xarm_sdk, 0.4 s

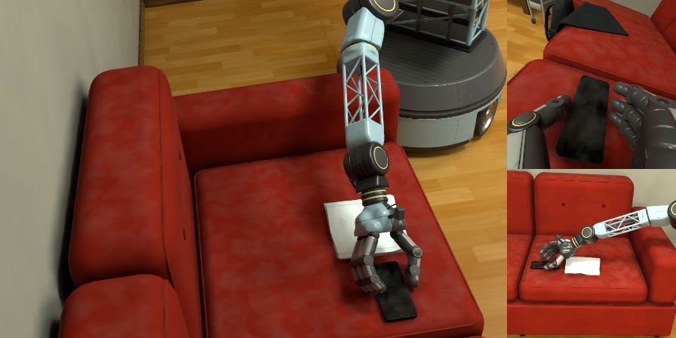R 1084 464 396, 56 59 -58, 80 -57 20, 71, tips 0 -48 176, 30 46 178, 0 46 178, -30 46 178. Camera 1915 838 1551, -55 -50 -67, -61 79 -9
arm.set_servo_cartesian([1083.9, 464.2, 395.5, 161.2, -52.5, 69.8])
arm.set_gripper_position(395)
arm.move_thumb(0.0, -48.5, 176.1)
arm.move_index(30.3, 45.8, 178.1)
arm.move_middle(0.0, 45.7, 177.9)
arm.move_ring(-30.3, 45.8, 178.0)

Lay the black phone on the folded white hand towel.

arm.set_servo_cartesian([1083.9, 464.3, 393.3, 161.2, -52.5, 69.7])
arm.set_gripper_position(393)
arm.move_thumb(0.0, -48.8, 176.0)
arm.move_index(30.3, 45.6, 177.6)
arm.move_middle(0.0, 45.4, 177.2)
arm.move_ring(-30.3, 46.2, 178.0)
